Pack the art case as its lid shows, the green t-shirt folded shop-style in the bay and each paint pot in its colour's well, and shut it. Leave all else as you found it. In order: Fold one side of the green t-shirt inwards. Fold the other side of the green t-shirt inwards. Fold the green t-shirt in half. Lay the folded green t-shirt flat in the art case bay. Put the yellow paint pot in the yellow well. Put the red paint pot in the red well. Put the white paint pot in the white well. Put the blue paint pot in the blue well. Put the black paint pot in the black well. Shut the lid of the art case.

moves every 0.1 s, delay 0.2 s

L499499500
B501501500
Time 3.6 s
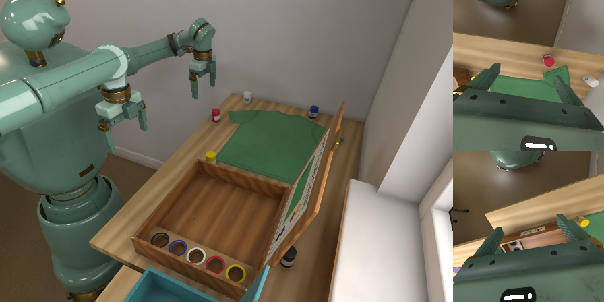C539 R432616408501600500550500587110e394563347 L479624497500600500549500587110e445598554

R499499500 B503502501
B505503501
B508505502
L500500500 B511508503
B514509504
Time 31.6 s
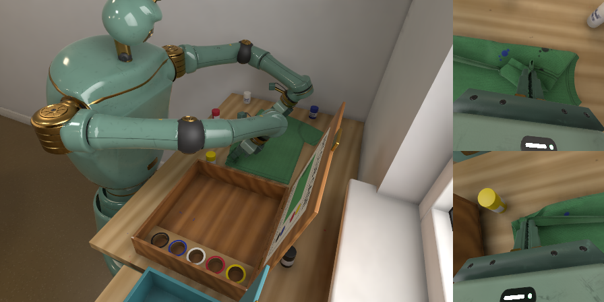C539 R507662447447581525543500590004e476603396 L544662504450583523552508585004e518600539

hold
R500500500
hold
R501500499499500499514 L500500500500500500514
R503500498499500497505 L502500500500500501505
R504499497499500497503 L503499499500500501497
R505499497498500497500 L503499498
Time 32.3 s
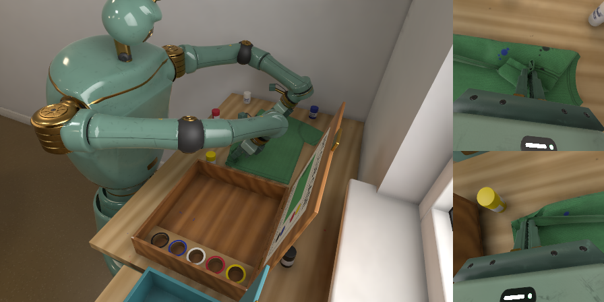C539 R508662446448582524543501590013e476603396 L544662504449583523552508585008e519600539

R506500497497500495511 L504499498500500499510
R507500497497500494500 L505499498499500497500
R508499496497500493510 L507498496498500496510
R509498496497500492500 L508497496498500496500
R511496495496500491500 L509496495497501494500
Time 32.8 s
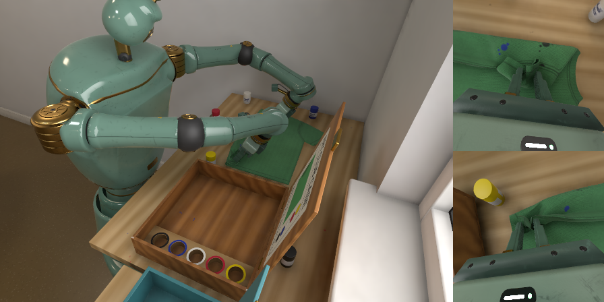C539 R511662445455587520543501590032e476600395 L547662503451584522552508585034e519600537

R512494494495500490500 L511494495496501491500
R513492494495500489504 L512491495495501489503
R516489493495500488500 L513487494494501489500
R518485492495500488500 L515484493494501489500
R519481491494500488500 L516482493495501488500
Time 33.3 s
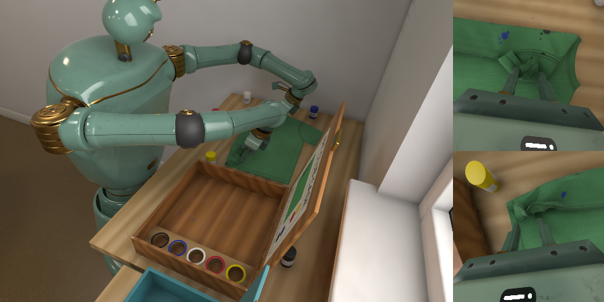C539 R518659442472595512543501590036e476594392 L553659500465592516554506584038e518600540

R521477490494500488504 L518479492495501488500
R522475490494500488500 L520477491494501489500
R517480492496500490500 L516482493495501491505
R508490496 L507491497
L501497499
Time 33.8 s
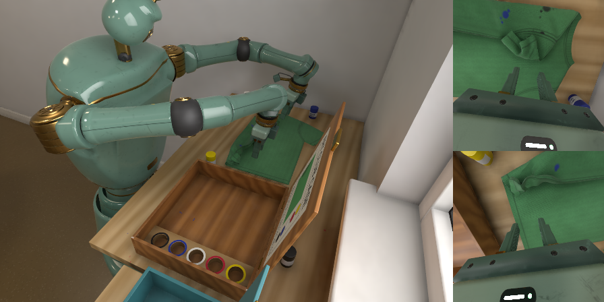C539 R529648437494600502543501590040e475585392 L563648496485599507557503582038e517597541

L499499499500500500497
hold
hold
hold
R506501498499496496500 L510501496498500496500
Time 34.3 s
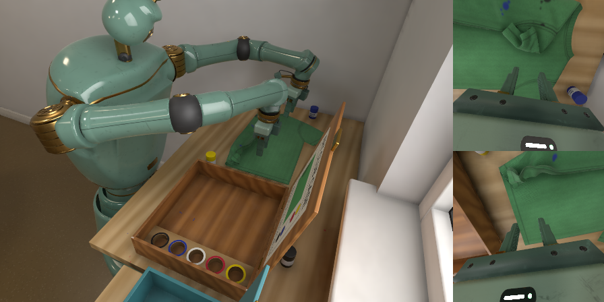C539 R530647436496600502543500590040e475584392 L564647496487599506557503582040e517597541

R512503495498492493503 L520503491496500491500
R514504493498491492500 L524503488495500489500
R514503493498492491494 L524501488495500489500
R513502493498492491500 L524501488495500489500
R514502493498492492500 L524502488495500489500
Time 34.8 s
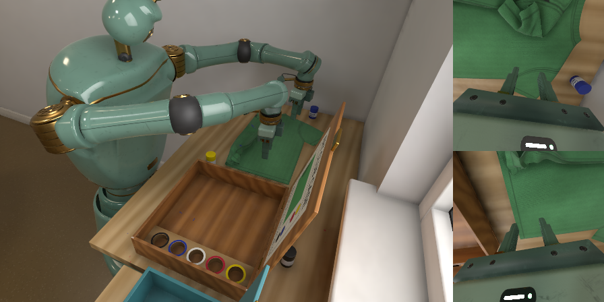C539 R537649433509600499530498595037e475585391 L575648490503600498557500582040e518599539

R514503494498491492500 L524502489495500488500
R513502494498492492500 L522502491495500489500
R507501496499495495500 L513501494497500493500
hold
R500499500500500499500
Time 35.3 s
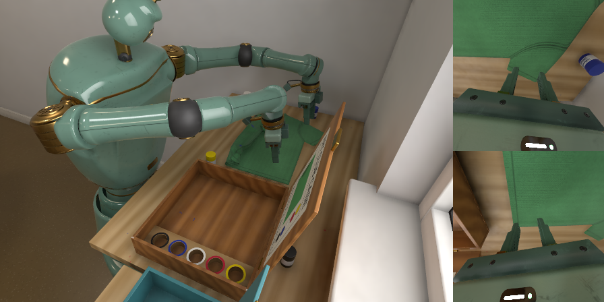C539 R543650430521598498517498599037e475585388 L585649486519598492557496582040e519602537

hold
R499499500 L500499500
hold
R500500499500501500503 L501500499499501500503
R506503493499505498500 L509505493498506500500
R512507488498509495494 L518510487497511499496
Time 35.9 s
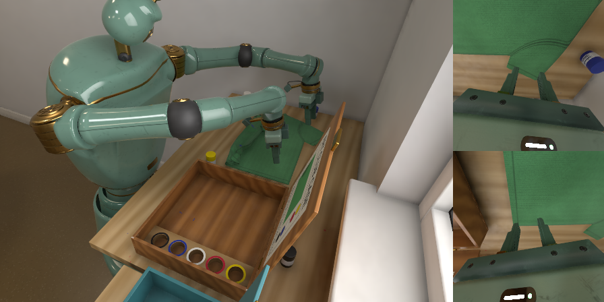C539 R543650430522598498518498598040e475585388 L585649486519598491557497582040e519602537

R515510486498511494500 L521512486497513499500
R514510488498512494500 L519512488497514499491
R510510490497512495500 L515512490497514499500
R508511492497511495500 L511512493497513498500
R507512494 L508512494498508498500
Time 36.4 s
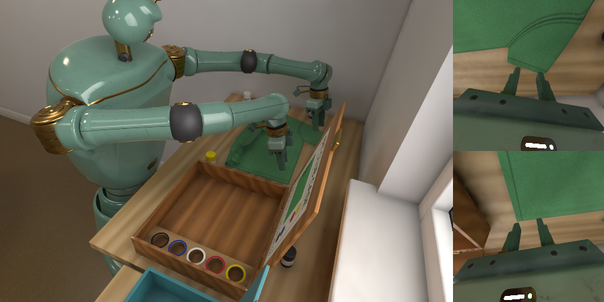C539 R550656424529595489537500593034e476589390 L595656479516597481575501566034e523607526

R505512496500502498500e502513501 L505513496
R504513497 L503512497
R503513498500500500500 L502512498
R501507500 L501507499500500500500
hold
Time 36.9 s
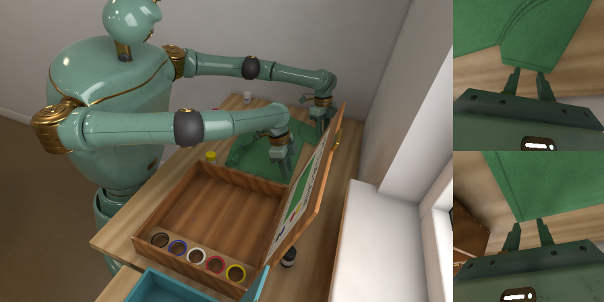C539 R553662421532594486543499590034e476596392 L598662477516596478580501560034e524610521

hold
hold
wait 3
R499498500 L499498501
hold
hold
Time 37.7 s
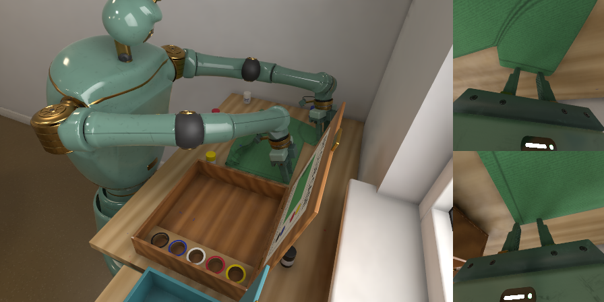C539 R553663422531594486543499590034e476596392 L598663477515596478580501560034e524610521

hold
R500502500 L500502500
R501506501 L501506501
R502507501 L501508501
R501505500 L501505500
R500503500500500500497 L500503500
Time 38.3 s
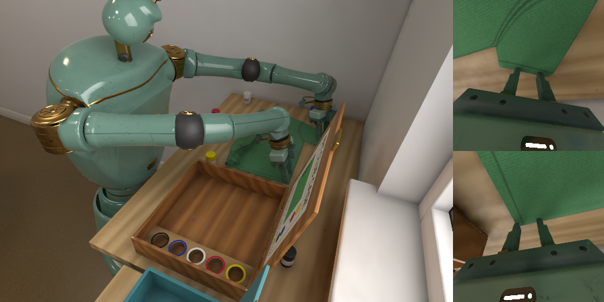C539 R554665422531594486543499590034e476598393 L598665477515596478580501560034e524611520

R501503500500500500496
hold
R500503501500500500503
L500504500
hold
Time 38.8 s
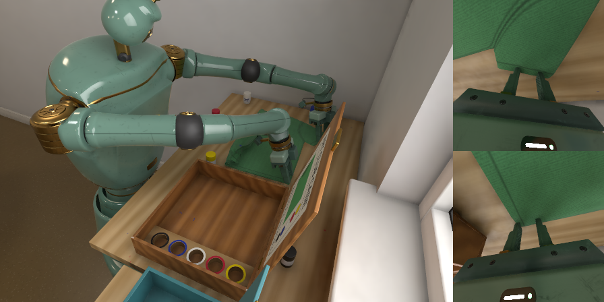C539 R554665422532594485543500590030e476598394 L598665477516596478580501561034e524611520

hold
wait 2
R500503500500500500495 L500503500500500500494
R500503501 L500503499
R501503502501500500495 L499504499500500500490
L499503499500500501496
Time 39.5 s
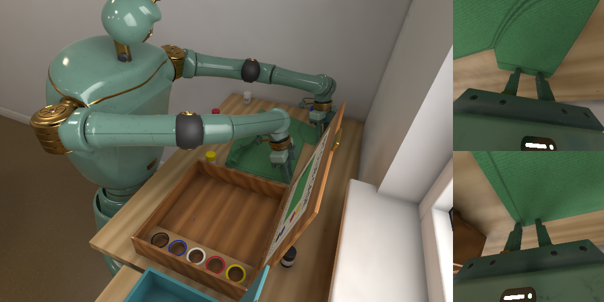C539 R554665422532594485543500590028e476598394 L598665477516596478580500561028e524612520

R500503502500500501496 L499503499500500501497
R501503503 L499504499
R501503503500500500495 L498504500500500500492
L498504500
R500502502501500500496 L499504499501500500497
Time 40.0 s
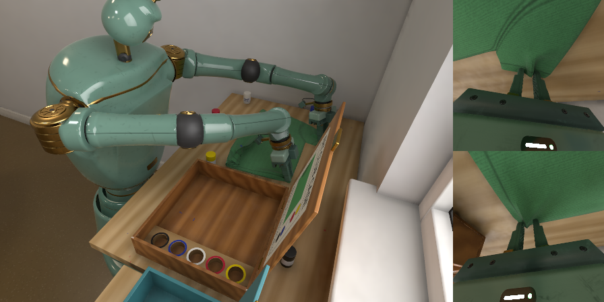C539 R555665423532594485543500590015e476599396 L598665477516596478579501561015e524612520

R501503503 L498504499
R501503502500500500497 L498503499500501501496
R500503502
R500503502500500500497 L499504500500500500497
R501503503
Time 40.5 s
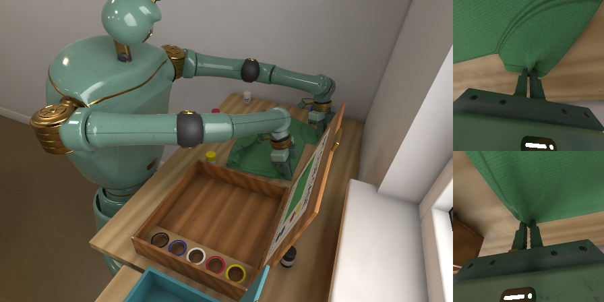C539 R555665423532594485543500590008e476599397 L597665476516596478580501560007e524612521

L499504500
R500503502 L498504499
R500503502
R500503502501499501490 L499504500501500501490
hold
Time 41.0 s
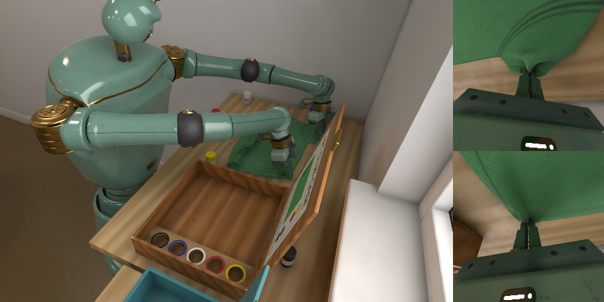C539 R555665424532594485543500590004e476599398 L597665476516596478580500560003e524612521

hold
R499500501500500499500 L499498501499499499500
R498497502499500498500 L498492501498498498500
R497494501499500497500 L496487502498497497500
R496492501499500497500 L494484502498497497500
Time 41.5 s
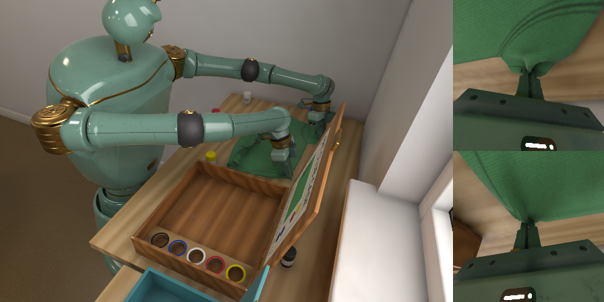C539 R555665424533593485542500591004e476598397 L597664476518596477579500562003e523612523

R495491500499500497500 L493483502498497497500
R495491500499500497500 L492482503498497497500
R495491501498500497500 L490480504497496496500
R494490501498500496500 L487479505496494495500
R493489502498500495500 L484478507496494495500
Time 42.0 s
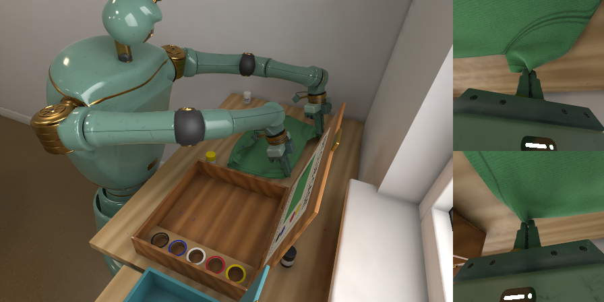C539 R553660425539590482543499591004e476593392 L592653478527593475573497568003e520609534

R492489502498500495500 L482478507496494495500
R491491502497500495500 L481482507496494494500
R490494503497500496500 L481487508496494494500
R489495503498500496500 L480491509496494495500
R489496504498500495500 L479494509496494496500
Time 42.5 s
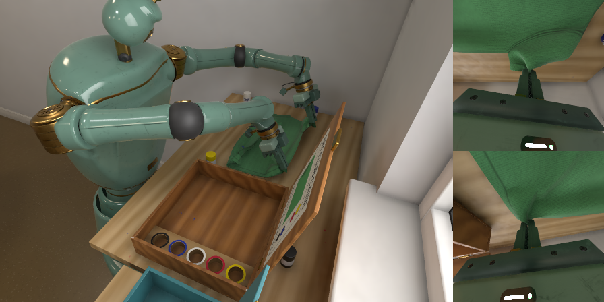C539 R548655426548585478542499591004e475586388 L582644482541587472564495577003e512606549

R489497504498500495500 L478496509497494496500
R488499504498500495500 L478496511497494495500
R489499504498500495500 L479497511496494495500
R489499505498500496500 L480500510496495496500
R490500505498500496500 L481503509497496496500
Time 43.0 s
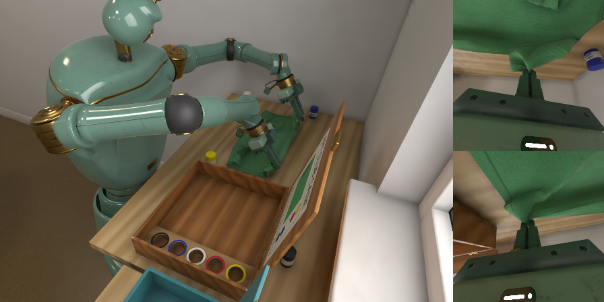C539 R542654428556579475542498591004e474581387 L571642487552581472554495584003e502603561

R491501503498500496500 L482506508497496496500
R491503502498500497500 L483510508497496497500
R491505503498500497500 L485513509497497497500
R492506503498500497500 L487516508497497497500
R494506503498500497500 L488516507497497497500
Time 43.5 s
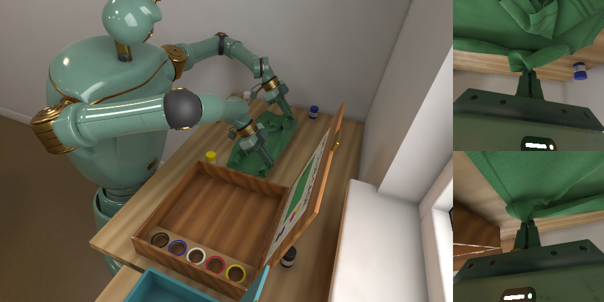C539 R537656430561574473542499591004e474580389 L562647492559575471548496588003e492600569

R495506502499500497500 L490515506498497497500
R495505501499500497500 L492514504498498497500
R495505501498500497500 L493514503497498498500
R495506502498500497500 L493515503497498498500
R496507502499500497500 L494515503497499498500
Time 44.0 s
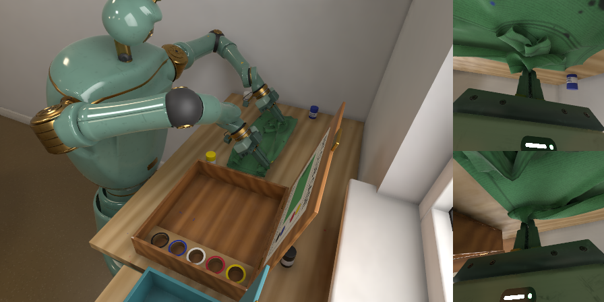C539 R535659431565570471542499591004e474580392 L558655494564571470544498590003e487599571

R497507500499500498500 L495514502497499498500
R498504500 L497509501
R499501501500500499500
hold
hold
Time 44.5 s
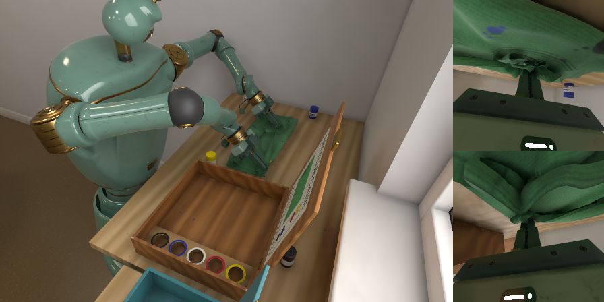C539 R534662431567568470542499591004e475582394 L556661495566568469543500590003e486599572

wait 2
R501497500500500501500 L505489498501500500500
R503494499 L510478494503501501500
R504492499 L512475492504502502500
R504493499500500501500 L512476491503502502500
R505493499 L512479491503501501500
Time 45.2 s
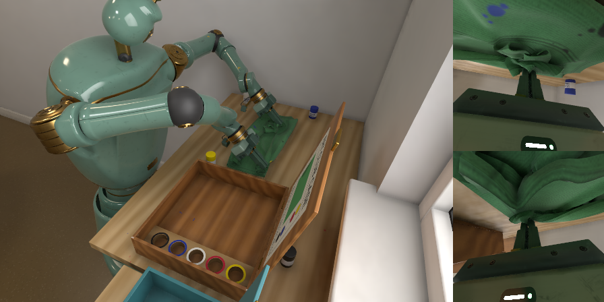C539 R535660431567568470542499591004e474581393 L559654493564570470544498590003e488600571

R506493498 L513481492503501501500
R507493497500500501500 L516483492503502502500
R509493496 L519485491504502502500
R511494495500500501500 L521487489504502502500
R511494495501500502500 L521487489503502502500
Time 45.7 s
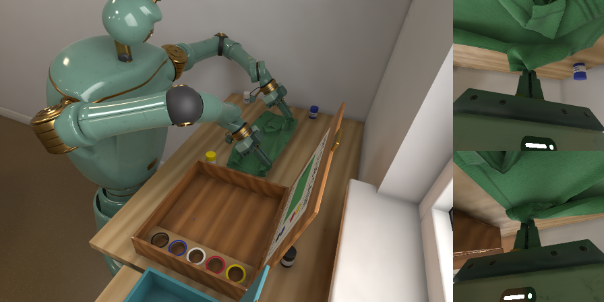C539 R539656430565569470542500591004e474580392 L568644489561574472548494588003e496603565

R509495496 L516490491503502503500
R506497497 L510494494503502502500e512499490
R501499499 L502500499
R497500500 L496505502499499499500
R494501501499500499500 L492511505
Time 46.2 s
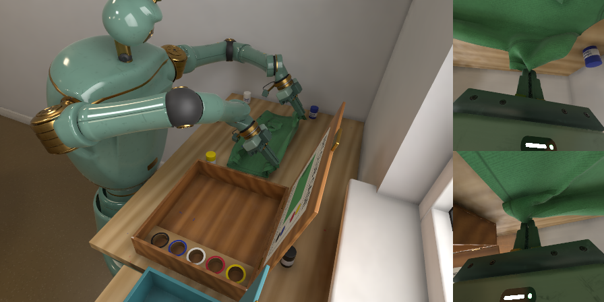C539 R543655428564571470542500591004e474580391 L575641485557578474551491586003e504604559

R492504502499500498500 L489515507499499499500
R492505502 L489517507498499499500
R492504502499500499500 L490516506498499499500
R493504502 L491514505
R494505502 L492513504499499500500
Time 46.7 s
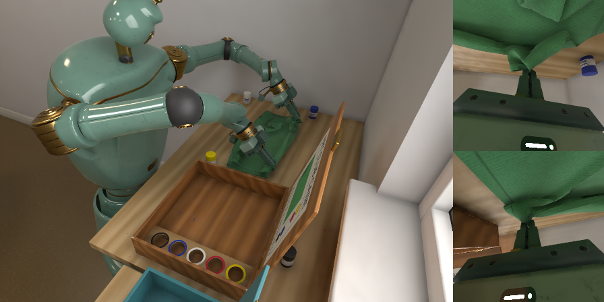C539 R540657429565569470542500591004e474580392 L571648487559576473549493587003e499604563

R495505502500500499500 L492513504499499499500
R495504501 L492514504499499499500
R495504501 L493514504499499499500
R496505501 L493513504499499499500
R497506501 L493513504498499500500
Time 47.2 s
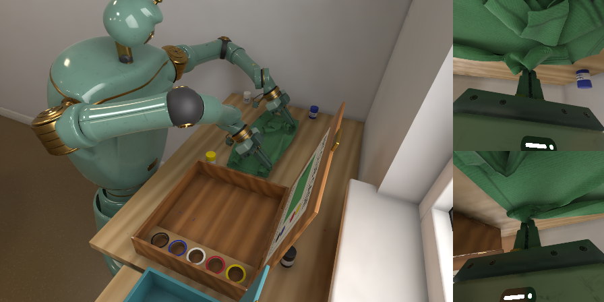C539 R537660430566568469542500591004e475581393 L566656490560575473547494588003e496604566

R497505501 L494512503
R497503500500500499500 L496507502
L498502501500500499500
hold
R500499500
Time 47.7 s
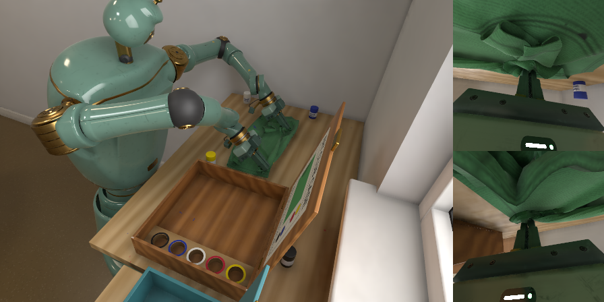C539 R536662430567568469542499591004e475582393 L564661491561574472547496588003e494605567

hold
R499500501500500501500 L500500500501499501500
R499501501502500506500 L500501500503499505500
R499502502504500510500 L499502501504500509500
R499502502506500512500 L499503501505500511500
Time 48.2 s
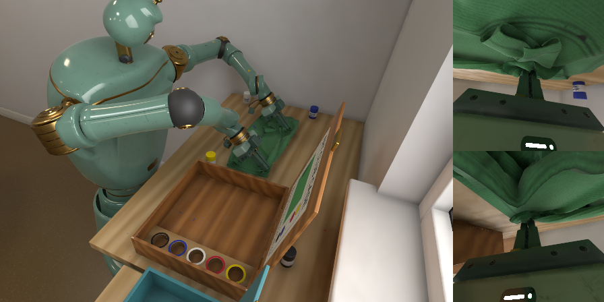C539 R536662430563572470543500590004e475582393 L564662491557578474546495588003e495605566

R498502502506500512500 L499503501506500512500
R498503502506499511500 L498504501506500512500
R498503502505499510500 L498503501505500510500
R499501502503500507500 L498502501503500506500
hold
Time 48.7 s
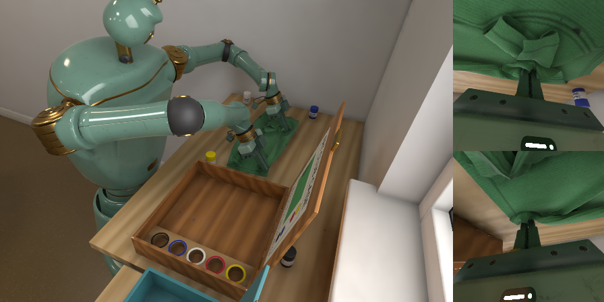C539 R535663431547586479542500591003e475585388 L564663492541589481548496588003e500607562

R499500500
L500500500
hold
R499500500500500500514 L500501500500499500514
R498501500500500500506 L499501500500499500506
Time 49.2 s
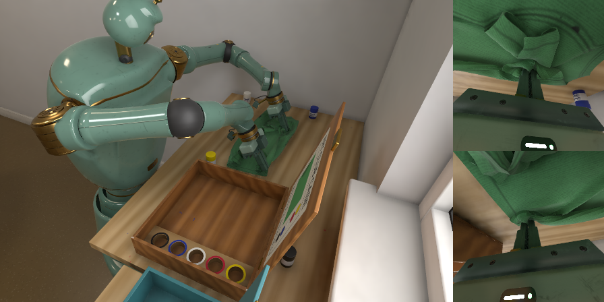C539 R535663431546586479542500591004e475585388 L564663492540590482548497588003e501607561

R498501499500500500513 L498501501500500500509
R498501499500500500497
R497501499500500499510 L499500501500500500513
R497502499
R498501500500500500509 L499501501500500500509
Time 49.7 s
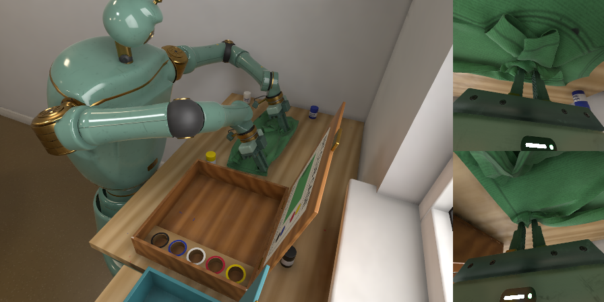C539 R534664431547586479542499591023e475585387 L563664492540590482547497588026e501607562

R498502500 L499501501
R498502501500500500509 L499500500500500500510
R498501501 L499500500
R498501500 L499501500
R498501500 L499500501
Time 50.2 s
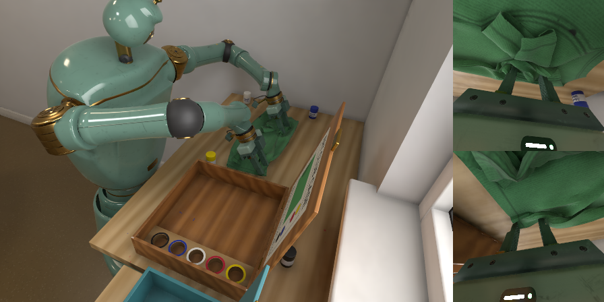C539 R533664431547586479543499591040e475584387 L563664492540590482547497588045e500607562

R498499500501500502500 L498498501500500501500
R497495501502500506500 L497494502501500503500
R495489502504499509500 L496488503503500506500
R493480504505499510500 L494481506504500508500
R492473505505500510500 L492473508504500508500
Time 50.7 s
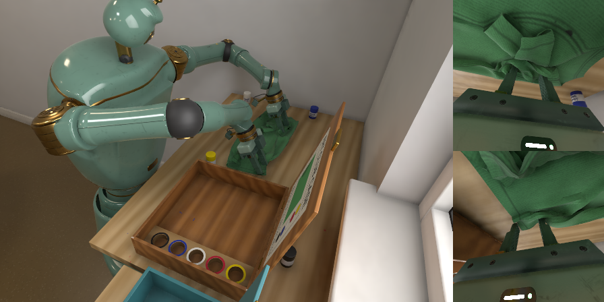C539 R532662432540590482542500591041e475584385 L562661493536592484547498588045e501606562

R490466507505501510500e497488497 L490466511504500508500
R491466507504500509500 L490466511503500507500
R494480504502500506500 L493479507
hold
hold
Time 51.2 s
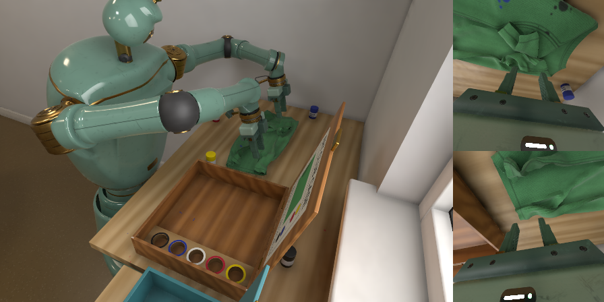C539 R527647435525596489542500591041e473577384 L557647498524596489547498588045e501602562

R500499500 L500499500
hold
R502499500501500501500 L498499501500501499503
R509500498503500506500 L494499504500503498500
R514500497505500511505 L491498507500504496497
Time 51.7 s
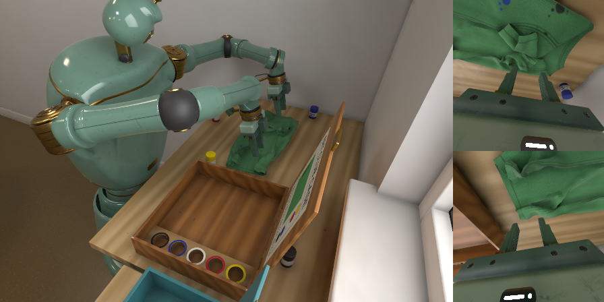C539 R529647435523597490542500591041e473578384 L557647499525596488548498587048e500602562

R516499498506500514500 L489497509500505495500
R514497499506500512497 L490498508500505496500
R508498500504500506500 L495499504
R502499500 L498499501
hold
